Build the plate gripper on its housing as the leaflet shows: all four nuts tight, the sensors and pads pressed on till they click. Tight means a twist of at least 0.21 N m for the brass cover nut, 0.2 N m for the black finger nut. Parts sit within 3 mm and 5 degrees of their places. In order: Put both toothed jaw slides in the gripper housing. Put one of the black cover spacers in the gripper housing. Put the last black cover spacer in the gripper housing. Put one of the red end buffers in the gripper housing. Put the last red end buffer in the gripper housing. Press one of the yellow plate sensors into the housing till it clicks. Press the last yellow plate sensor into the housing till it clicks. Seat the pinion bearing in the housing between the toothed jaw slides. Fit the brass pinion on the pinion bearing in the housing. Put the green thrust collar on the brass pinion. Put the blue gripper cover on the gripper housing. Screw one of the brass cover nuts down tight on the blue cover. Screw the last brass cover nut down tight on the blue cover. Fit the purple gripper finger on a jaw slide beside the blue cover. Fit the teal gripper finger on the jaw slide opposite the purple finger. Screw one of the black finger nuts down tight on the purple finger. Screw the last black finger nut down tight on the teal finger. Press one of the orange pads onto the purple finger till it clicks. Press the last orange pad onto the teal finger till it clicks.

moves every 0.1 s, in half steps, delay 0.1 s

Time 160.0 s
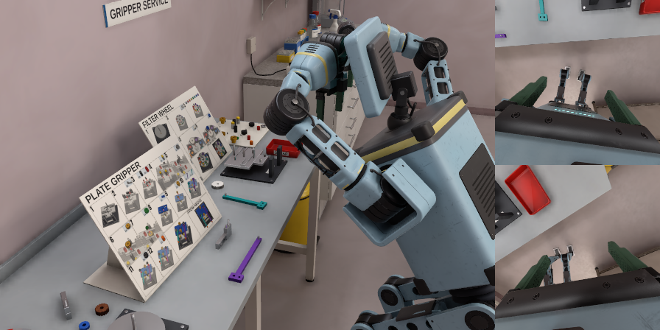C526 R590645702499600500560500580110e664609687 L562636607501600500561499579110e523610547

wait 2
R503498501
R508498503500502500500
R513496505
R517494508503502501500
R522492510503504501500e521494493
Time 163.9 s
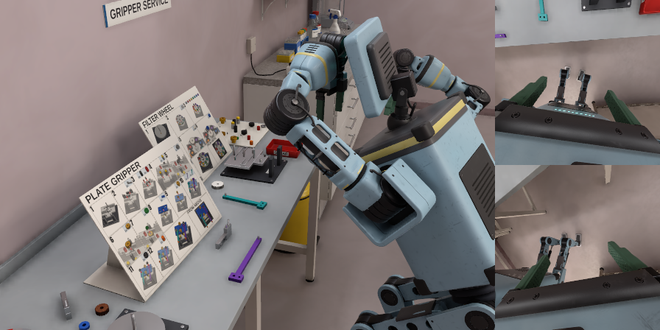C526 R635669695480595476541531586110e710654689 L562636607501600500561499579110e523610547

R473506470504476500500
R473504470506476499500e464508523
R476502471508478499500e469498518 Le501496497
R479498472510478498500e471494513
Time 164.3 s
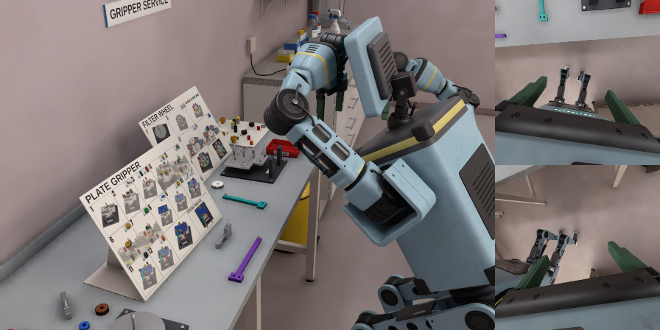C526 R629670688484596476524527593110e703657694 L562636607501600500561499579110e523610547

R481496471510478498500e468490517 Le502500499
R482496475510480498500e470488511
R488498477510480498500e475488509
R488496479512482497500e475484509
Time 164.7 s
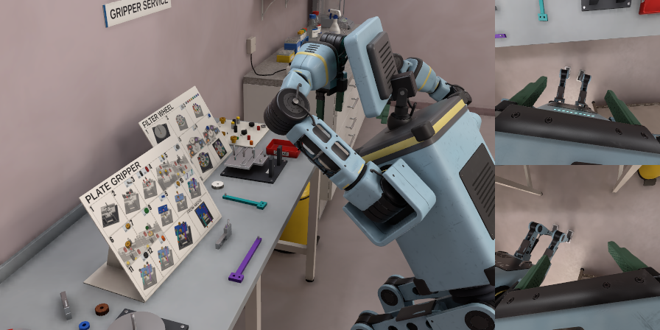C526 R624670682490598481509520598110e696656697 L562636607501600500561499579110e523610547

R490496483511484495500e475484509
R493496484509486496500e476482506
R493496485509488496500e483484506
R494496487510488498500e486484504
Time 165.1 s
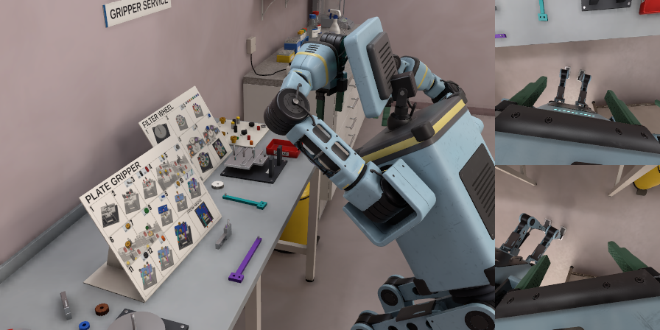C526 R622669678495599488497512599110e691652699 L562636607501600500561499579110e523610547

R495496489510490498500e486486504
R498496490509492496500e486482502
R499498492507492497500e487486501
R499498494505494498500e492492501
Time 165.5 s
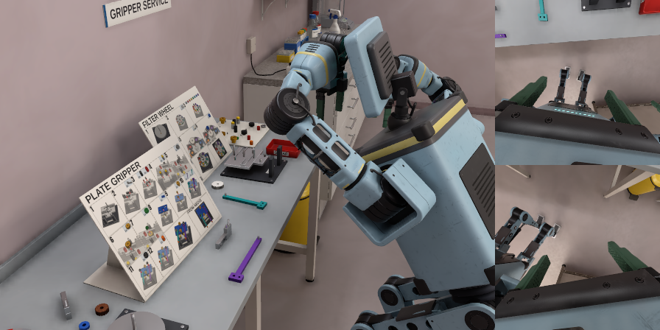C526 R621668676498600495490504599110e688648700 L562636607501600500561499579110e523610547

R498498496505496498500
R498498496504496498500
R501498497502496499500
R502500499502498499500e501492497
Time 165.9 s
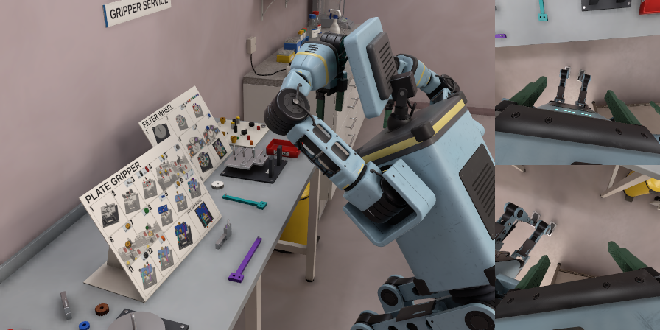C526 R621668674500600499486501599110e685647700 L562636607501600500561499579110e523610547

R500500500
hold
hold
hold
B500502501
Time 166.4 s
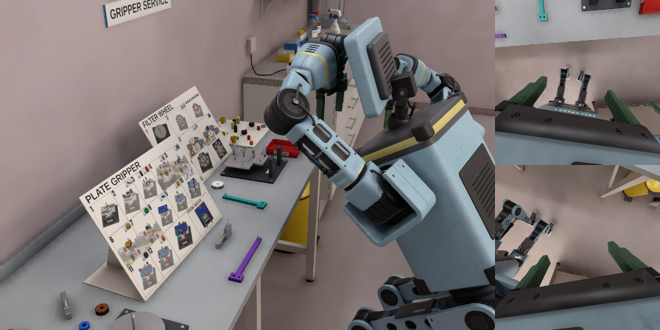C526 R621668674500600500485500599110e686646700 L562636607501600500561499579110e523610547

B501505502
B501508503
B501511503
B502513504
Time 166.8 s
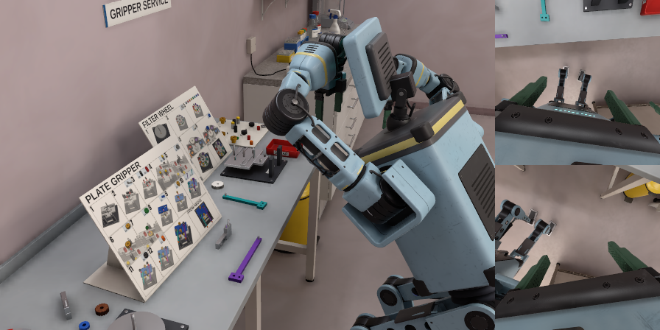C526 R619668673500600500484500599110e684646699 L561636606501600500560499580110e522610545

B502515505
B502518507
B503521508
B503523508
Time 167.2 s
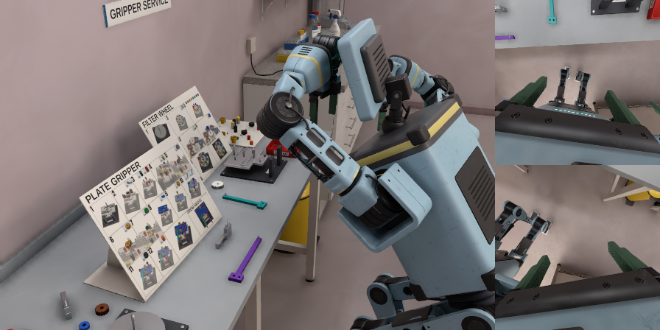C526 R613668668500600500483500598110e677646695 L555636600501600500559499581110e517610538

B503525508
B503528509
B504530511
B504531511
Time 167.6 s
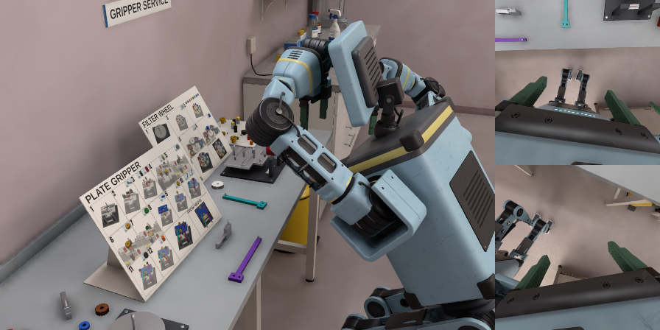C526 R602668659500600500480500598110e665646687 L547636589501600500557499582110e510610527

B504532511
B504534512
B504536513
B505537513
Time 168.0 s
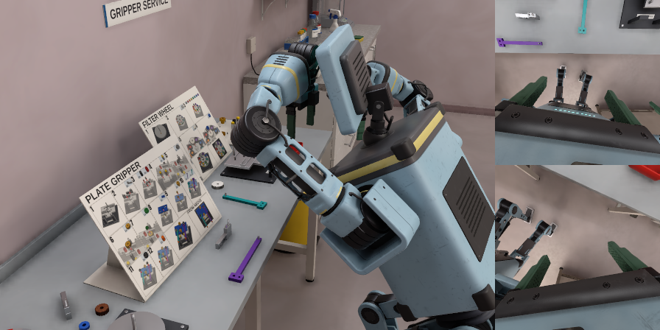C526 R589668647500600500477500597110e651646678 L536636576501600500554499584110e501610512

B505537513
B505538513
B504539514
B504539514
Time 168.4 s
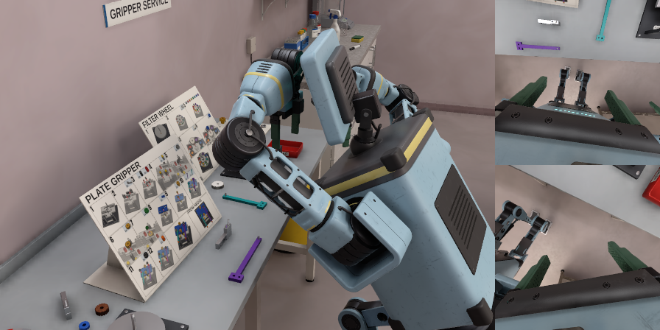C526 R573668633500600500473500596110e634646666 L523636559501600500550499586110e492610494

B505539514
B505539513
B505539513
B505538514
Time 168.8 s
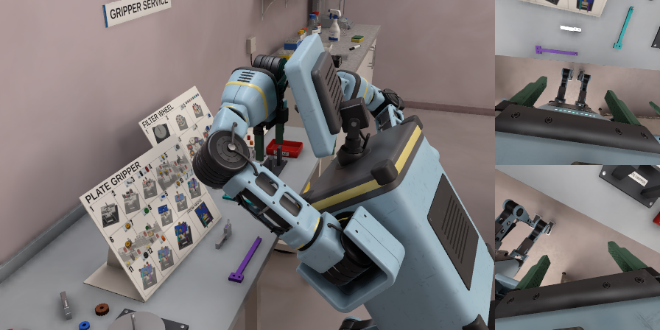C526 R558668617500600500469500595110e618646653 L511636542501600500547499588110e483610475

B505538514
B504537513
B504536512
B504534512
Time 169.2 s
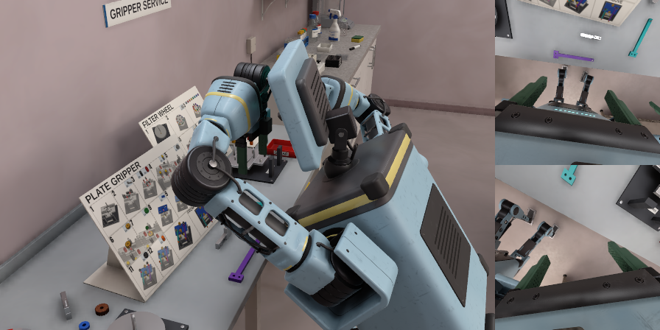C526 R544668601500600500465500594110e602646640 L500636524501600500543499590110e475610457

B504533512
B504532511
B504530510
B504528510
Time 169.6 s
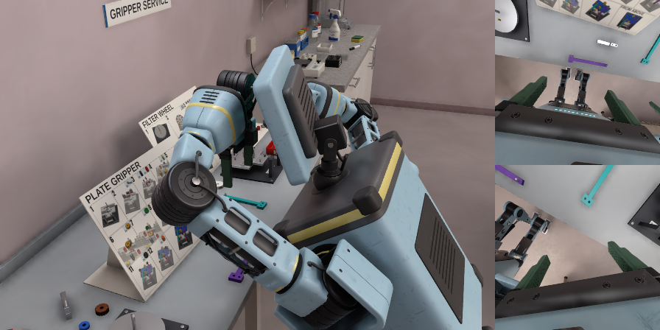C526 R532668587500600500461500592110e589646628 L491636508501600500540499592110e468610440

B503526509
B503523508
B503521507
B502519507
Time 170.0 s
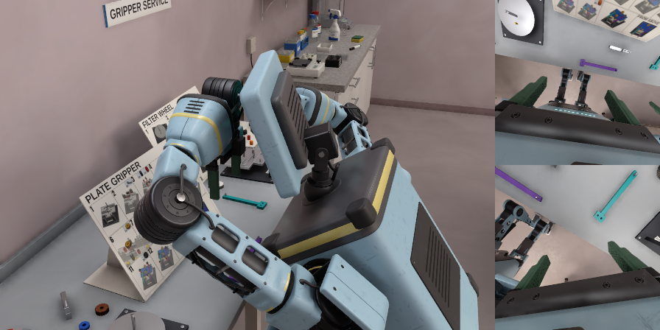C526 R523668576500600500459500591110e579646618 L485636495501600501537499593110e463610427

B502516506
B502514505
B501511504
B501508503
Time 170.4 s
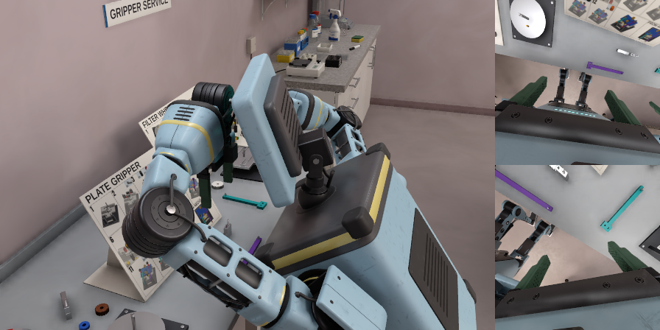C526 R518668568500600500457500590110e572646611 L481636487501600501535499594110e461610418

B501505502
B501503501
hold
hold
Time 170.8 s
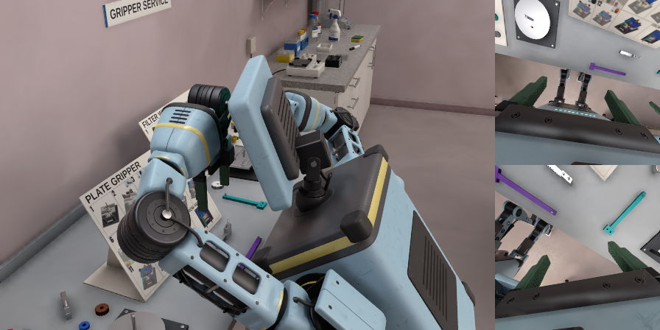C526 R516668565500600500456500590110e570646609 L479636484501600501535499594110e460610415

hold
R485506494500494500482
R468514486500484500464
R451522480500472500500
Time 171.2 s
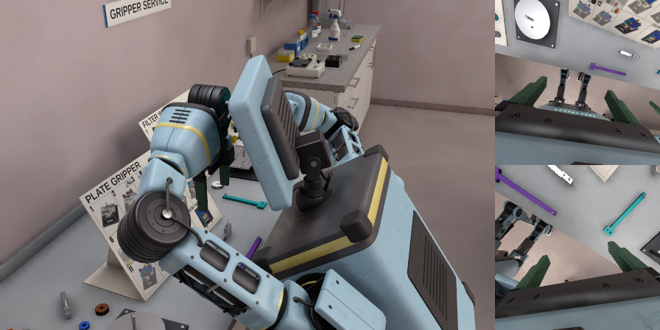C526 R515668565500600500455500589106e569645609 L479636484501600501535499594110e460610415

R440528473500460500465
R428534469500448500500
R421538466500440502475
R419538466498442502500e425502483
